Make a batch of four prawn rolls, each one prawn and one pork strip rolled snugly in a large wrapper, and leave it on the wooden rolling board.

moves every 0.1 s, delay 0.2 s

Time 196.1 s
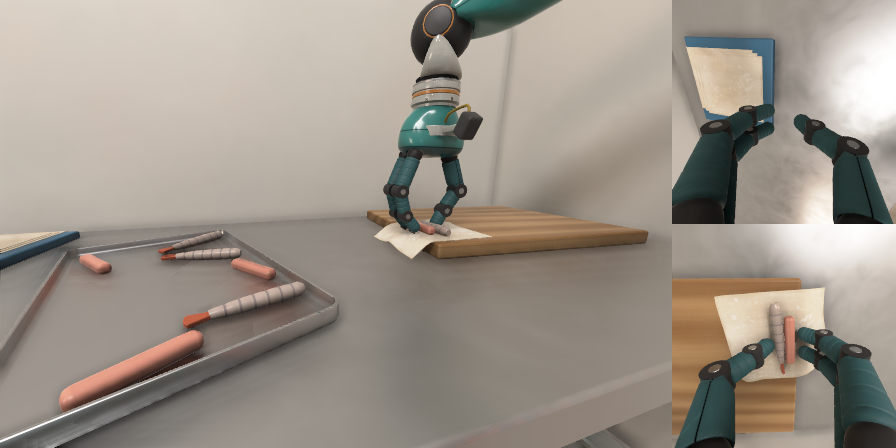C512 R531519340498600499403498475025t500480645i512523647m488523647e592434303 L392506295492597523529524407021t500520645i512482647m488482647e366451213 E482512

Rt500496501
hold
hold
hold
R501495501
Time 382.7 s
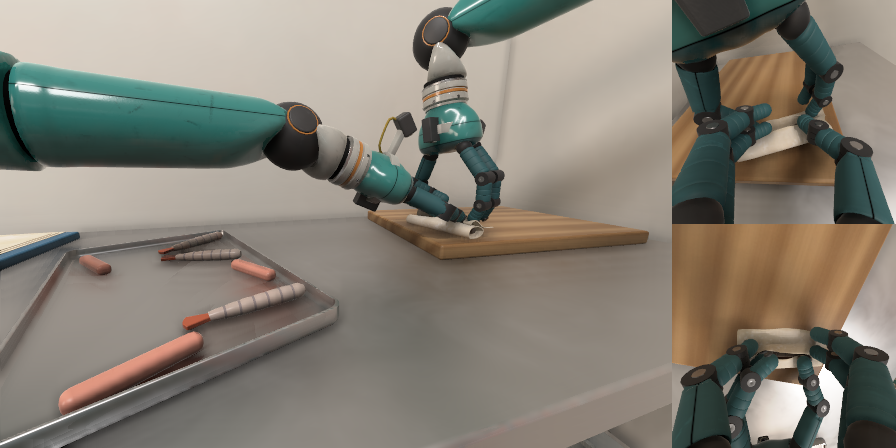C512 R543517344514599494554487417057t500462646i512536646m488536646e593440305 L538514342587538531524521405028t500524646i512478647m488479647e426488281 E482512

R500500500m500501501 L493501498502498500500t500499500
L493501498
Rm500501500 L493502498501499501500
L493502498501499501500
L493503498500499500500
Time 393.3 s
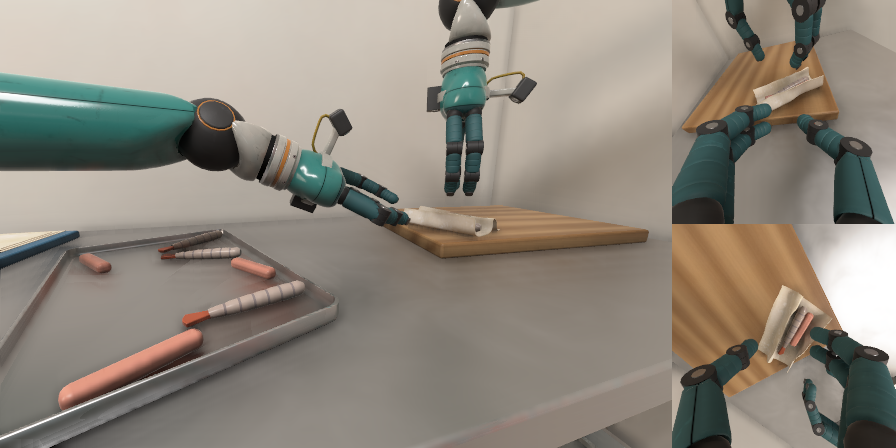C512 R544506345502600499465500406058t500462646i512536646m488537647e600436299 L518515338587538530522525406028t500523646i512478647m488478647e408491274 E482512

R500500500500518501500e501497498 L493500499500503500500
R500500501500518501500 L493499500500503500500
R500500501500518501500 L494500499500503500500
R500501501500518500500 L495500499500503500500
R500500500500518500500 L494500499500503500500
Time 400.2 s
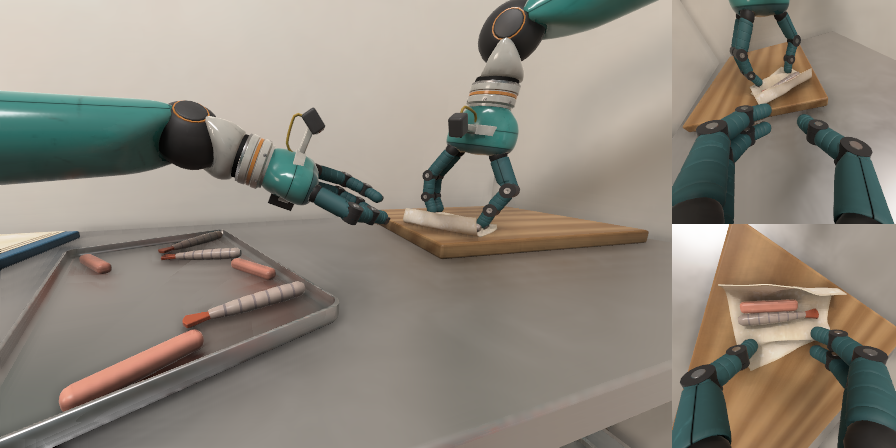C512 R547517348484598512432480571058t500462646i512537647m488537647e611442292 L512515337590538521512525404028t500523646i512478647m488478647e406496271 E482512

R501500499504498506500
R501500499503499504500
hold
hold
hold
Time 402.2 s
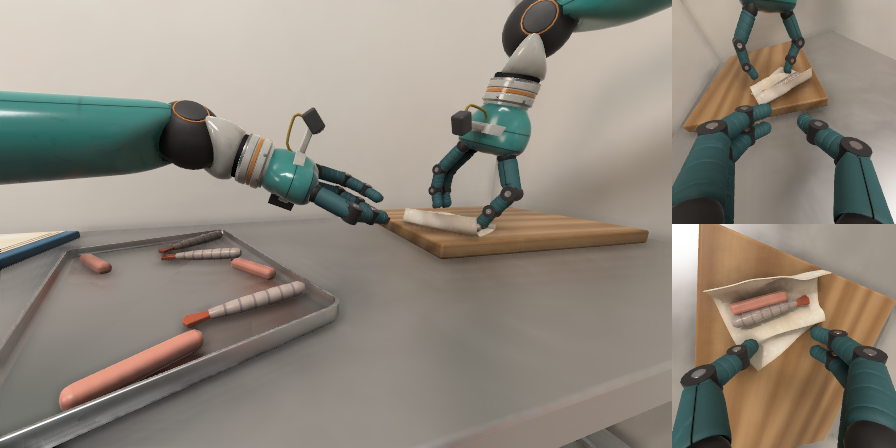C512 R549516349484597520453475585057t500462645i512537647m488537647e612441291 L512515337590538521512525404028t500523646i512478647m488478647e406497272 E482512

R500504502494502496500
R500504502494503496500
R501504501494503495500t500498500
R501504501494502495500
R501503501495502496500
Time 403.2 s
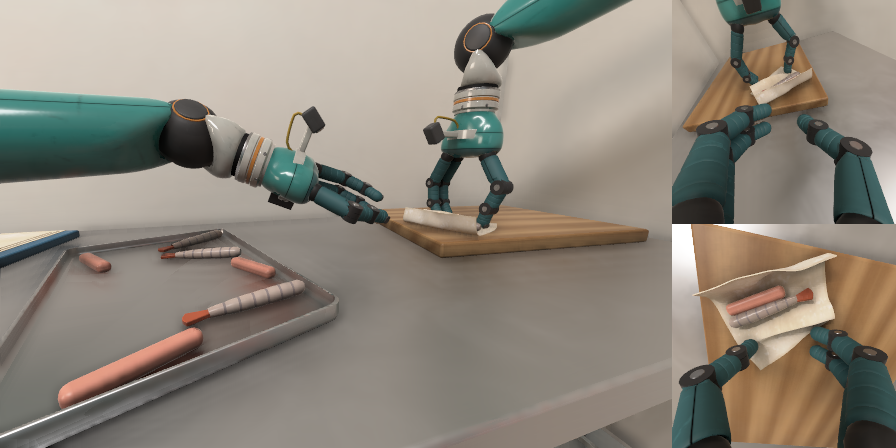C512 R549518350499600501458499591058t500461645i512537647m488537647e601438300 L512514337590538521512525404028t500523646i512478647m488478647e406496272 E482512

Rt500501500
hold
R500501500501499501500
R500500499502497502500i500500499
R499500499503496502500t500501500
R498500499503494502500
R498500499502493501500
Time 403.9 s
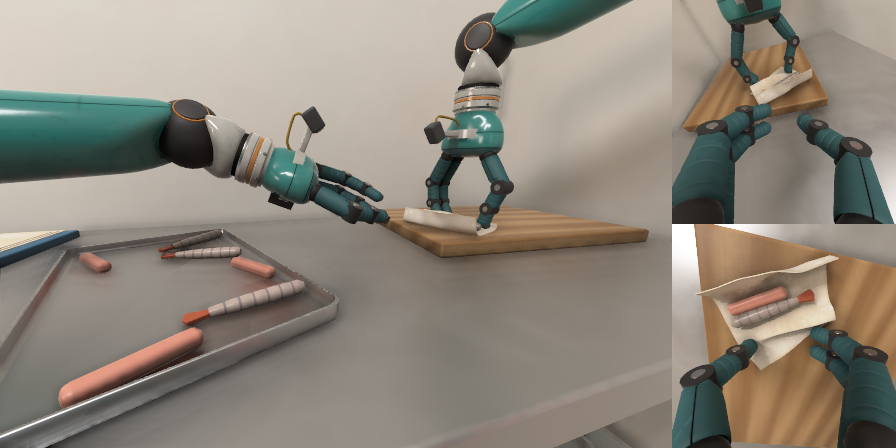C512 R549518350497600503455496589058t500462645i512537646m488537647e602439299 L512514337590538521512525404028t500523646i512478647m488478647e406496272 E482512

R498500500501494501500i500500501
R498500500502494502500
R499500499502494502500
R499500498502494502500
R499499498503493503500
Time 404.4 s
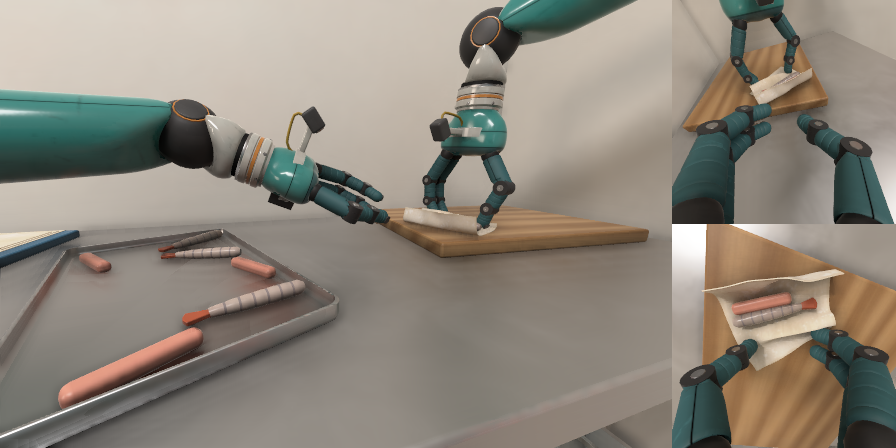C512 R548518349494600505445493583058t500462646i512537647m488537647e604439298 L512514337590538521512525404028t500523646i512478647m488478647e406496272 E482512

R499499499504493504500
R498499499504494504500
R499499498503494504500
R500499499503494504500
R500499499504494504500
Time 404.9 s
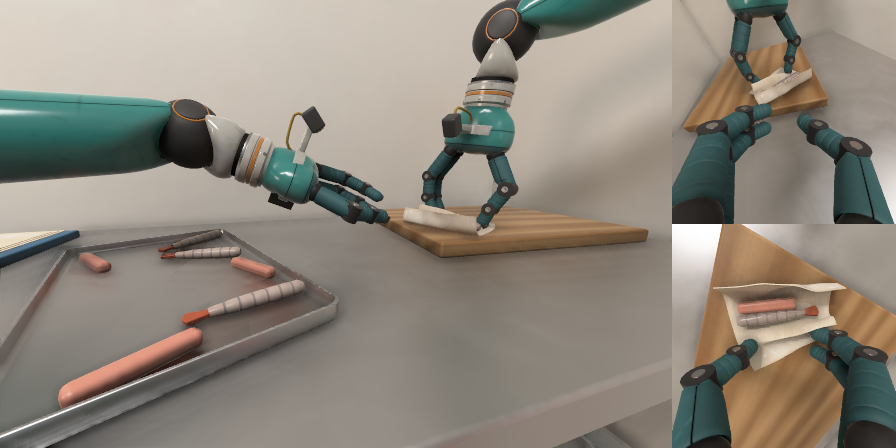C512 R547517348487599510436484575058t500462646i512537647m488537647e609441294 L512514337590538521512525404028t500523646i512478647m488478647e406496272 E482512

R499500498503494504500
R499500499502495504500
R500500499502496503500
hold
hold
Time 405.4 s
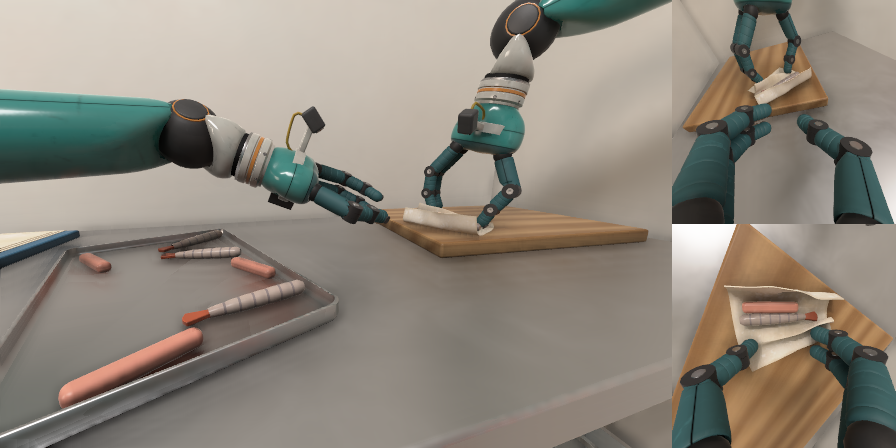C512 R547516348480597513431477568058t500462646i512537647m488537647e612442292 L512514337590538521512525404028t500523646i512478647m488478647e406496272 E482512

hold
R499501501499501499500
R499502502498503498500
R500502502498504496500e491493507
R500502502497505495500
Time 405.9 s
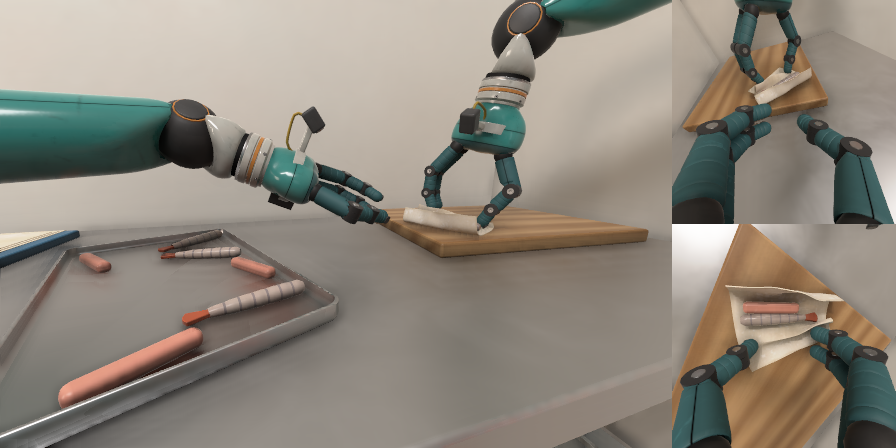C512 R547516348481597513430477568058t500462645i512537647m488537647e612442291 L512514337590538521512525404028t500523646i512478647m488478647e406496272 E482512

R500502502496506495500
R501503502496506495500
R500502502496505495500t500499500
R500503502496506495500
R500503502496506496500
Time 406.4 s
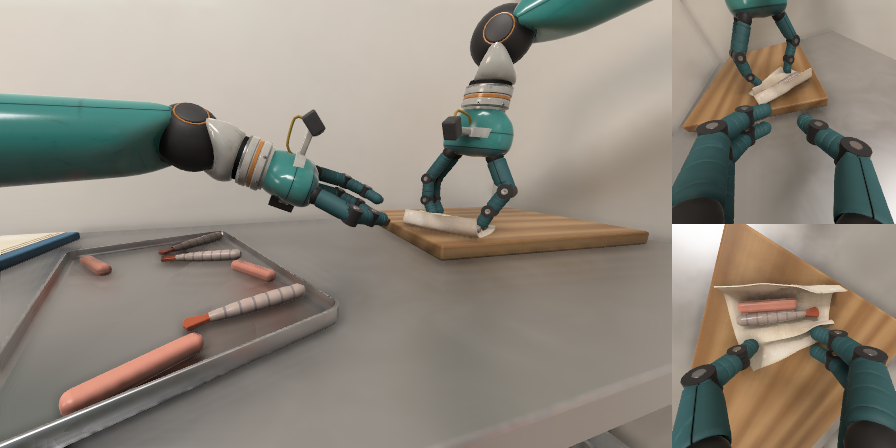C512 R547518349492599507437489577057t500463645i512537647m488537647e606440296 L512515336590538521512525404028t500523646i512478647m488478647e407497271 E482512

R500503501497506496500
R501502501499506495500
R501501501500507494500
R502501501500507496500
R502501501501506498500
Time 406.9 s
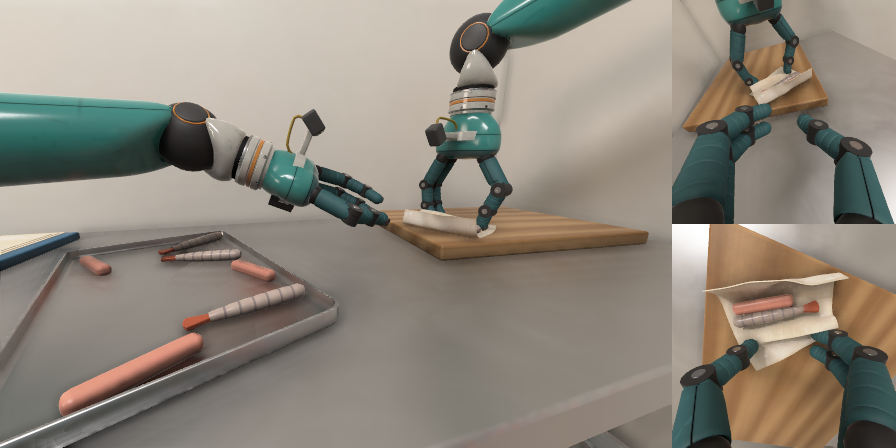C512 R548519349500600503445498583057t500463645i512537647m488537647e601439300 L512515336590538521512525404028t500523646i512478647m488478647e407497271 E482512

R503502501500506499500
R503502501500507499500
R503502501500507500500
R504502501500506500500i500501500
R504501502499506499500
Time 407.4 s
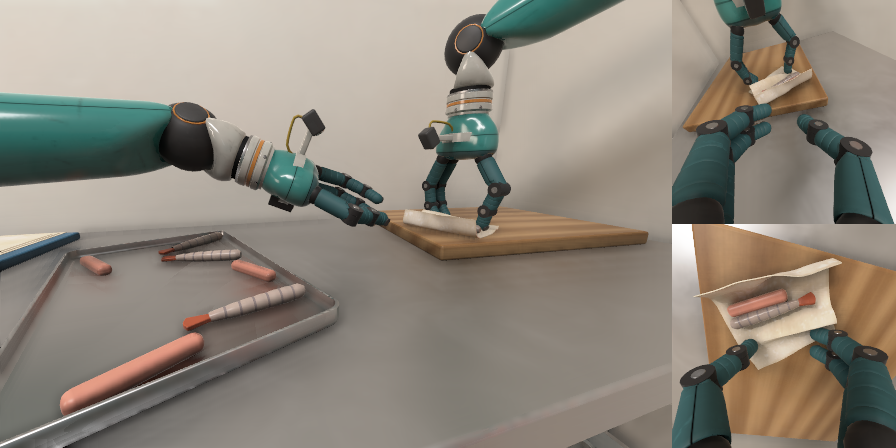C512 R549519350503600503457499590058t500462645i512536647m488537647e600439300 L512515337590538521512525404028t500523646i512478647m488478647e407497271 E482512

R503501501499507499500
R502501501500507500500e498497500
R502501501500506500500i500501500
R502501500500505500500
R502501500500504500500
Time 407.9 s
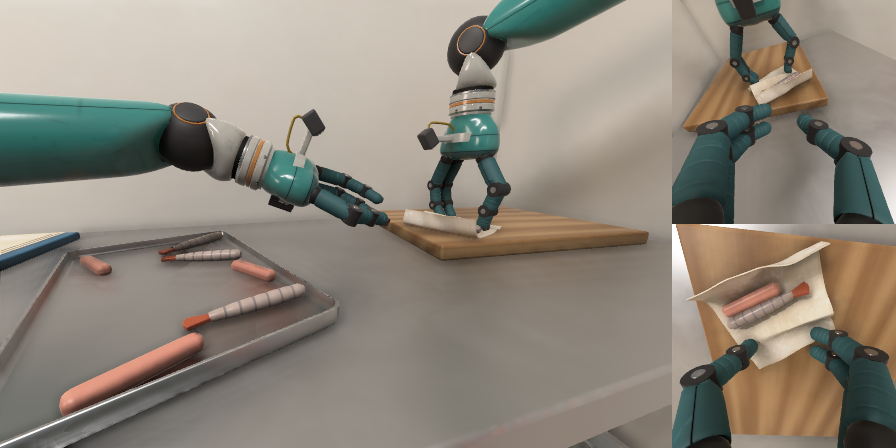C512 R550519350504600502468499595058t500462645i512537646m488537647e600438300 L512515336590538521512525404028t500523646i512478647m488478647e407497271 E482512

hold
hold
hold
R499501501500497500500
R499501501500493500500
R498501501500488500500
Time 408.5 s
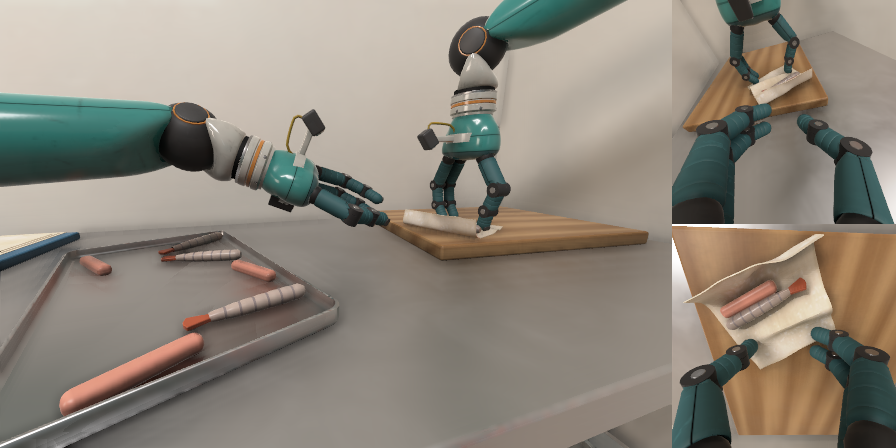C512 R551519350504600502471499596058t500462645i512537646m488537647e600438300 L512515336590538521512525404028t500523646i512478647m488478647e407497271 E482512

R498501501500485500500
R498501501500484500500
R498501501500484500500
R498501500500484500500
R498501500500484500500i500500501
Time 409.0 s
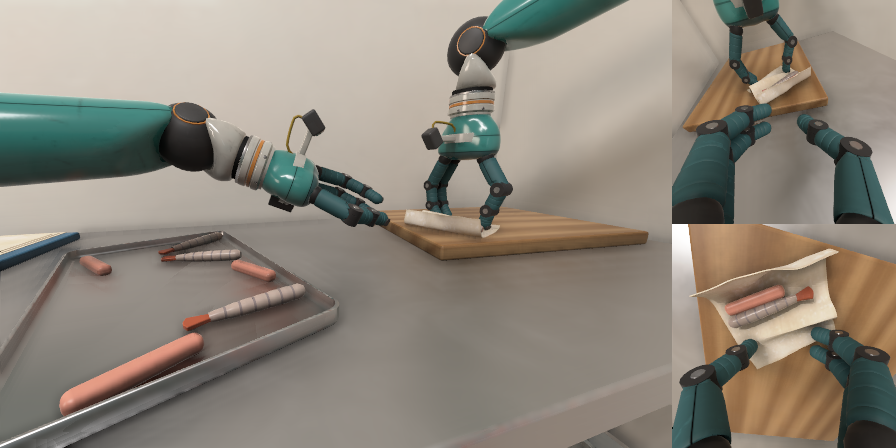C512 R550519351503600503448499586058t500462645i512537646m488537647e600439301 L512515336590538521512525404028t500523646i512478647m488478647e407497271 E482512

R498501500500484500500t500501500
R498501500500484500500e498498500
R497501500500484500500
R496502500500484500500
R496502500500484500500
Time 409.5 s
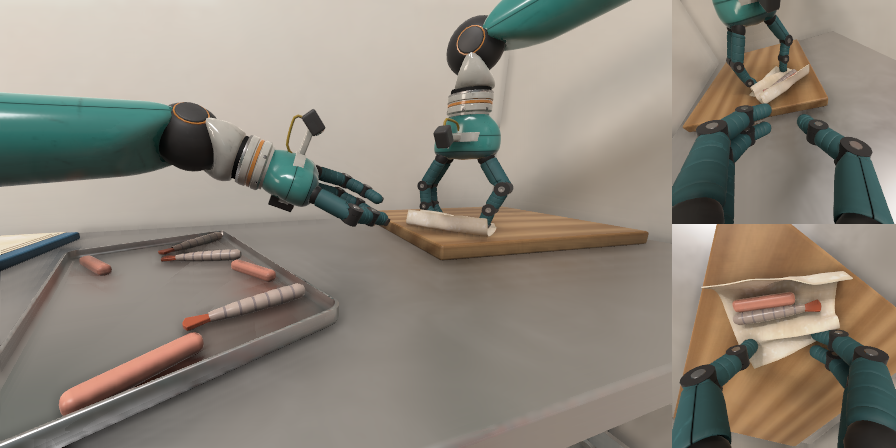C512 R548519351502600504425498567058t500462645i512537647m488537647e600439300 L512515336590538521512525404028t500523646i512478647m488478647e406497271 E482512

R497501500500484499500
R497501501500484499500
R496502500500484500500
R497502500500484500500
R497502500500484500500
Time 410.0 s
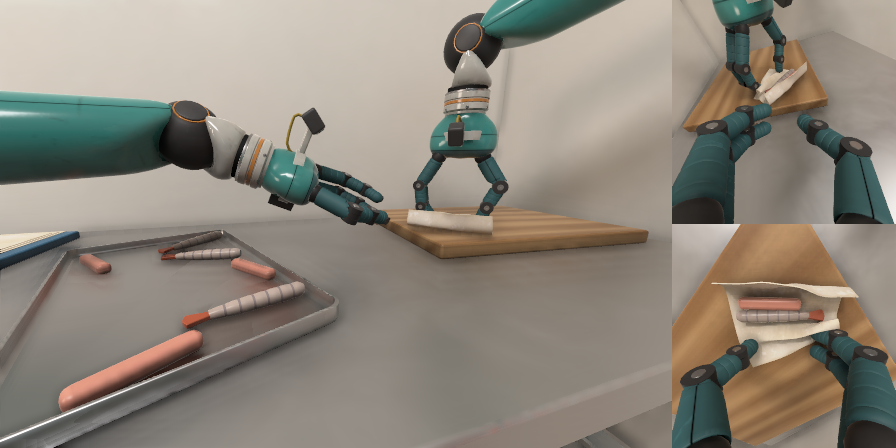C512 R546519351501600505409499541057t500462645i512537647m488537647e600439301 L512515337590538521512525404028t500523646i512478647m488478647e406496271 E482512

R496502499500484500500
R496502498500484500500i500501500e497498501
R496502498500483499500t500499500
R496502499500483499500
R496501499500484500500i500501500
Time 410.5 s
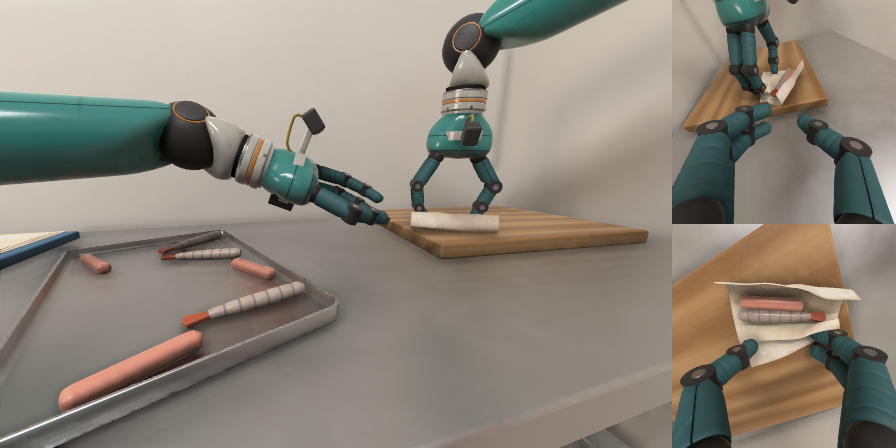C512 R545519351499600505401498512058t500462645i512537647m488537647e599439301 L512515336590538521512525404028t500523646i512478647m488478647e406497271 E482512

R496501498500484500500
R496501497500484500500
R496501497500484500500t500501500
R496501498500484500500
R496501498500484500500i500501500
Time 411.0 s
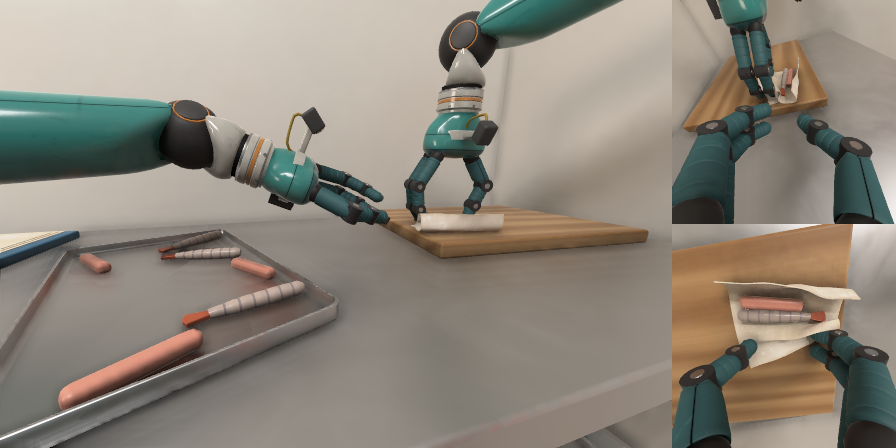C512 R542519350497600505402498482059t500461645i512537646m488537647e599440302 L512514337590538521512525404028t500523646i512478647m488478647e406496272 E482512

R495501497500484500500
R495501497500484500500e497498501
R495501497500484500500
R494501496500484500500
R495501496500484500500
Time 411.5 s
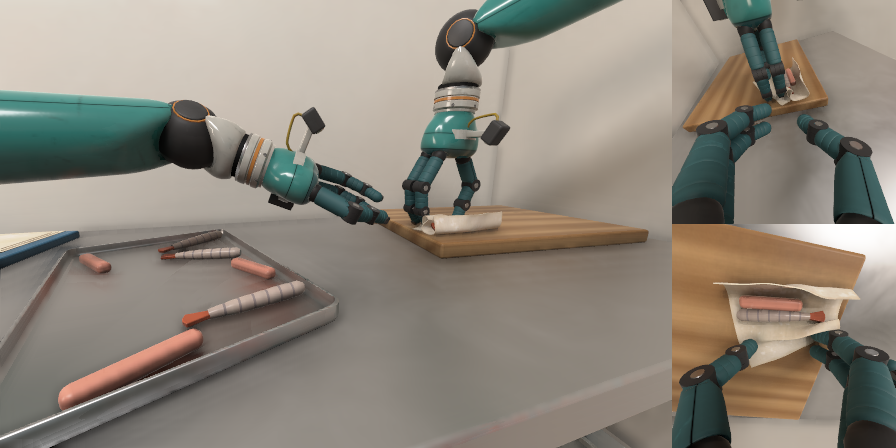C512 R540519349496600504410498456058t500461645i512537646m488537647e599440302 L512514337590538521512525404028t500523646i512478647m488478647e406496272 E482512

R496501497500484500500
R496501497499484500500
R495501497499484500500t500501501i500502501
R494501497500484500500i500501501
R493501497500484501500
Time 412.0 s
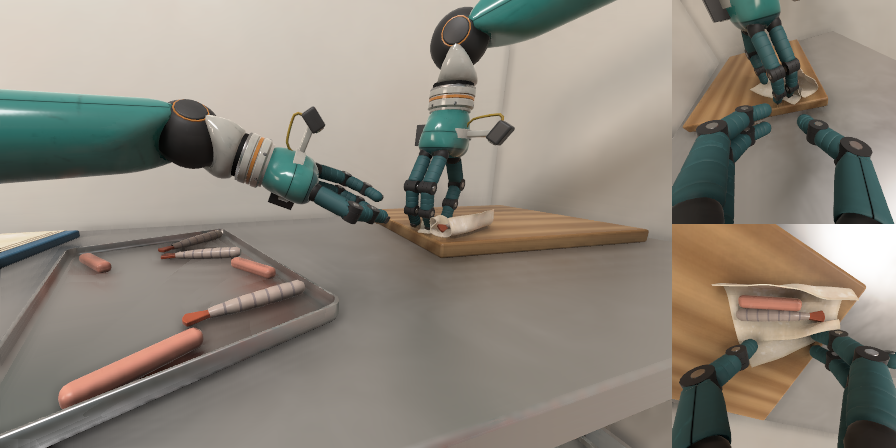C512 R537518347496600502430498429058t500461645i512537646m488537647e598441303 L512514337590538521512525404028t500523646i512478647m488478647e406496272 E482512

R493502496500484501500t500502500i500499500e496498502
R492502495500484500500
R491502495499484500500
R492502495499485500500
R492502495500485501500
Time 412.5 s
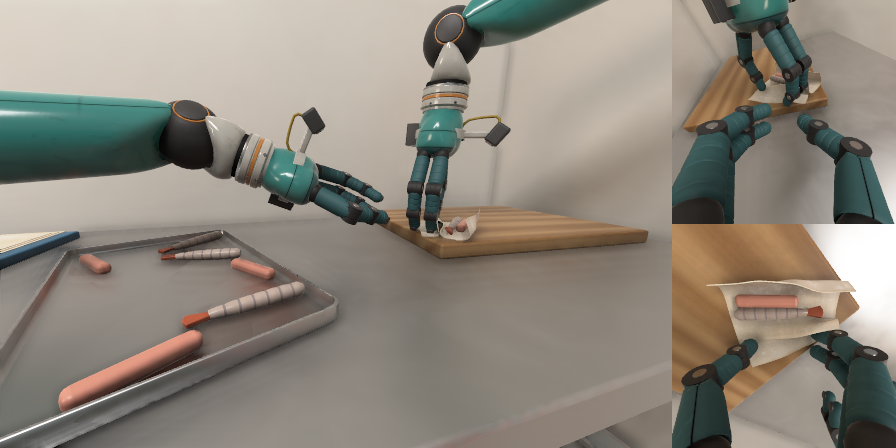C512 R534519345495600501454499411057t500462646i512536647m488537647e596441304 L512514337590538521512525404028t500523646i512478647m488478647e406496271 E482512

R492502495500485501500
R494502496499488500500t500501499
R495502498499492500500i500501500
R497502499499496500500
hold
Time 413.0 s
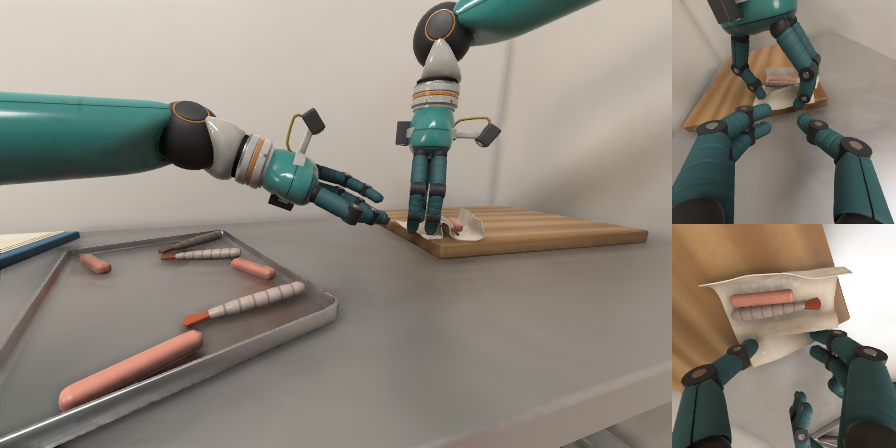C512 R530519342495600499478498402057t500462645i512536647m488537647e595441305 L512515337590538521512525404028t500523646i512478647m488478647e406496271 E482512

Ri500502500
R500501500500500501500
Rt500500501
Ri500502500
hold
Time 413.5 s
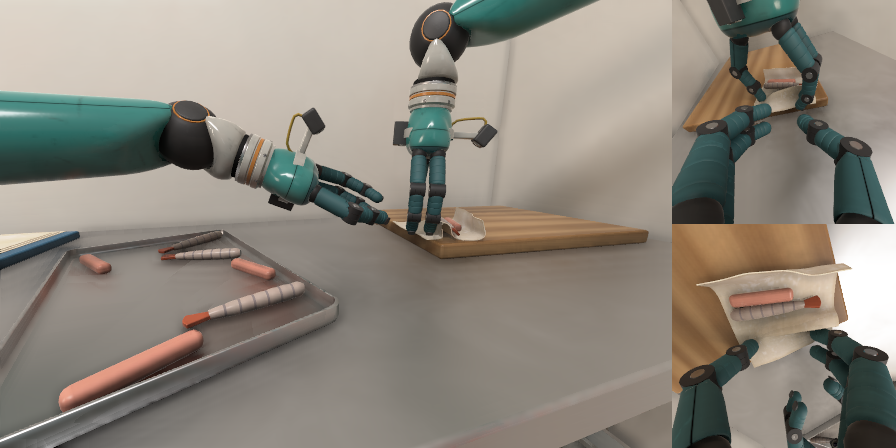C512 R530519342495600499480498402057t500463645i512537646m488537647e595441305 L512515337590538521512525404028t500523646i512478647m488478647e406496271 E482512

R500499500t500499500i500500501
R500496500t500499500i500499500
R499492500
R499490500
R500492500
R500494500
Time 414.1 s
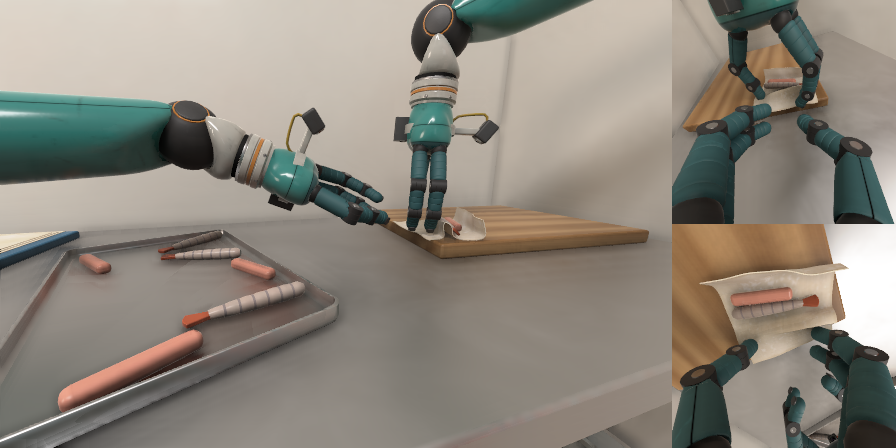C512 R530516342494600499480498402058t500462646i512537647m488537647e595441305 L512515337590538521512525404028t500523646i512478647m488478647e406496271 E482512

R500496500
hold
hold
R500500500
Rt500504500i500496500m500496500
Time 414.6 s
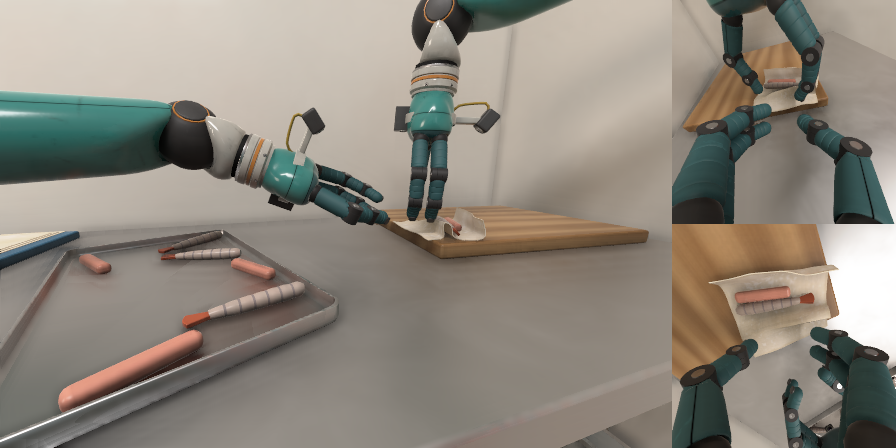C512 R530514342494600499480498402058t500462646i512537646m488537647e595440304 L512515337590538521512525404028t500523646i512478647m488478647e406496271 E482512

R500498500500498500500t500510500i500495500m500490500
R500497500500496500500t500505500i500495500m500495500
R502495500501493501500t500505500i500495500m500495500e502496497
R504495500501492501500t500504500i500495500m500496500
R505495500501491501500i500495500
R507495500500491501500t500506499i500496499m500495499
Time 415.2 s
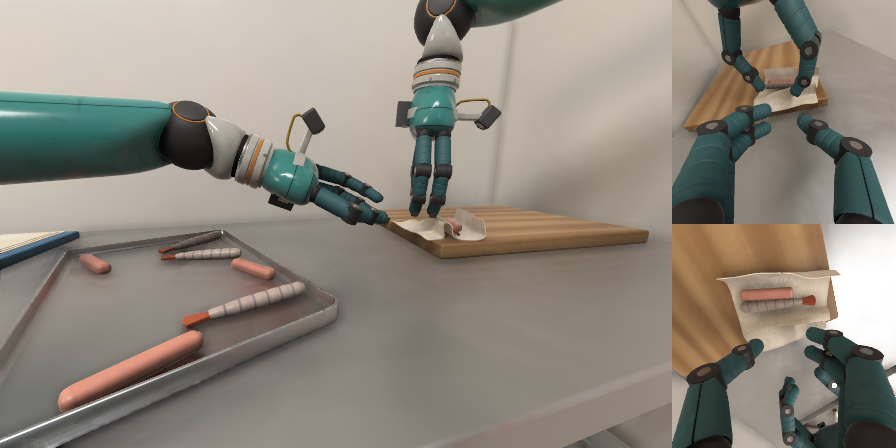C512 R530512342494600499488499401045t500469646i512531647m488530647e596440304 L512515337590538521512525404028t500523646i512478647m488478647e406496271 E482512

R508495500500491502500t500501500i500498500m500499500
R508496500501491502500
R510497499501491501500
R511498499501491501500
R511499500500491501500t500499500
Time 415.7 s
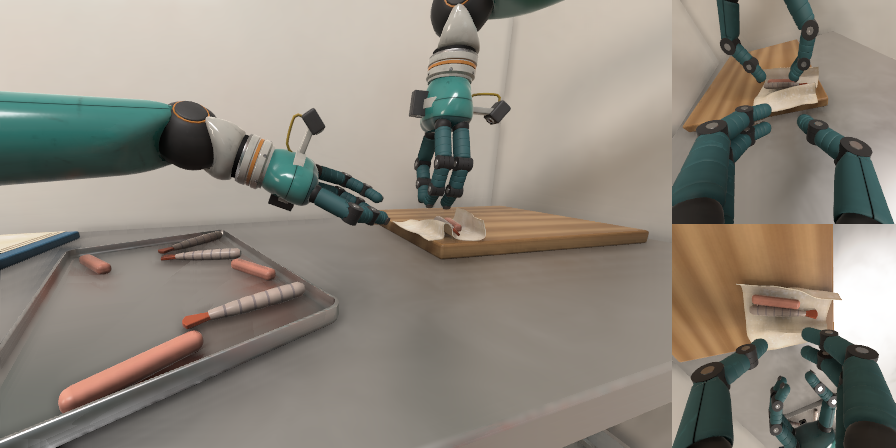C512 R535510342491600499507500400037t500473646i512527646m488527647e601440300 L512515336590538521512525404028t500523646i512478647m488478647e406496271 E482512

R512499501500492501500
R516499502501495503500
R521499502501498505500
R525499503500500506500
R526500503500500506500
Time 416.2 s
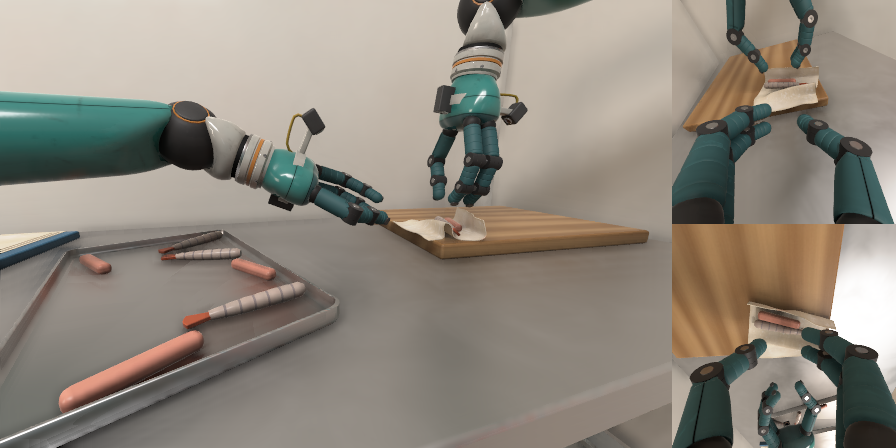C512 R543509342486599499519502402038t500472646i512527647m488527647e609443295 L512515336590538521512525404028t500523646i512478647m488478647e407496271 E482512

R523505502500500505500
R519509501500500504500
R512512500
R505513500
R501511500
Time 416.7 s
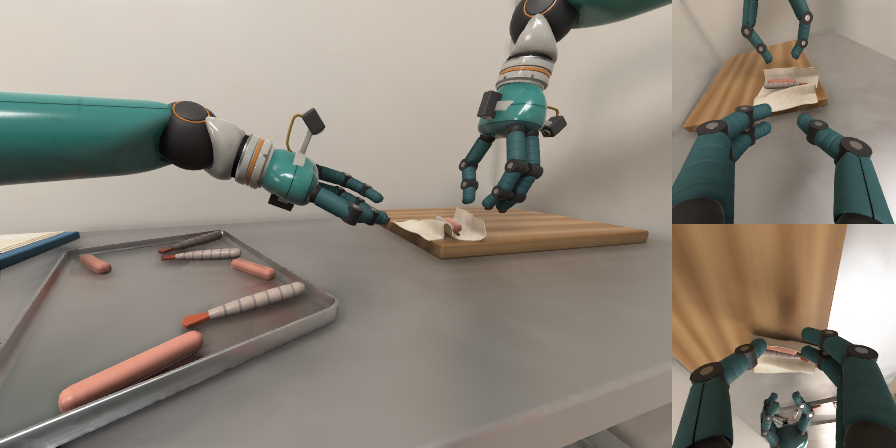C512 R554512343478597499518503402038t500472646i512527647m488527647e616446289 L512515337590538521512525404028t500523646i512478647m488478647e406496271 E482512

R500507500
R500504500
hold
hold
hold
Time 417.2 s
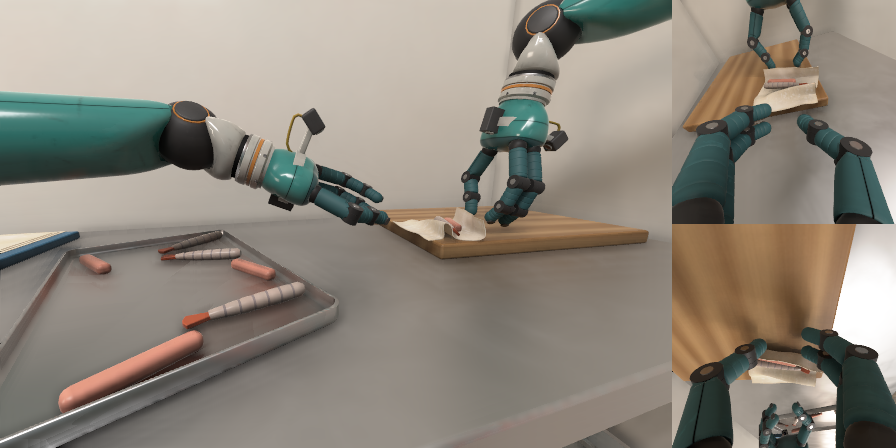C512 R554516343478598499519503402038t500472646i512527647m488527647e616447288 L512515337590538521512525404028t500523646i512478647m488478647e406496271 E482512

R498500500500501501500 L499500502500499501500t500508500i500492500m500492500
R497501501501502501500 L499500504499499502500t500516500i500484500m500484500
R497501501501501500500 L498500505499499503500t500523500i500476500m500476500
R497502501 L498500507499498504500t500519500i500480500m500480500
R496502501 L498499508499498505500t500512499e501485506
R497502501e497497502 L499499507500498505500
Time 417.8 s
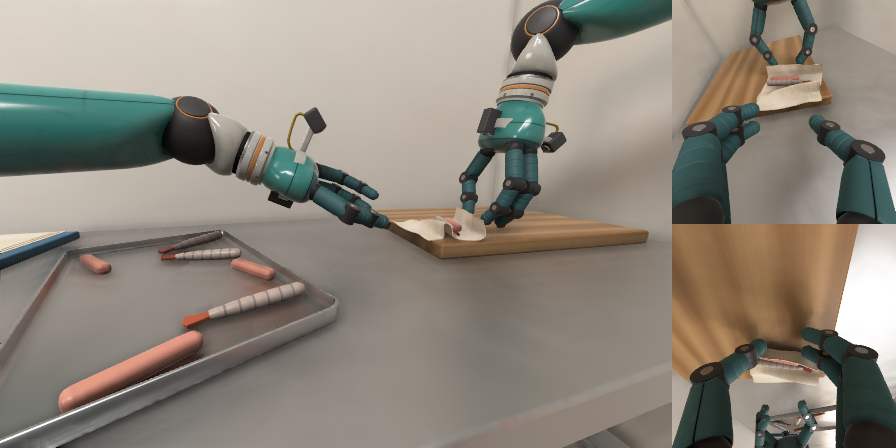C512 R553516343477597500517504402038t500472646i512527647m488527647e616447289 L511515338588541522513525404063t500541646i512461647m488461647e407495272 E482512

R496500501 L499500506500498504500
R495499502 L499500506499498504500
R496501501 L500502506499498505500
R496500501 L501500506499498505500
R496499500 L502501506499498504500
